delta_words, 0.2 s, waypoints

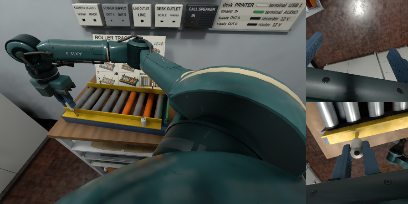R -333 324 314, 0 100 0, 99 0 -16, 19. L -526 198 -134, 0 100 0, -57 0 -82, 110. Base. Head -56 45. Camera 455, 0 71 71, 100 0 0

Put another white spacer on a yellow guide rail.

R down 3 tipaway 0 close 10 L right 0 E501500
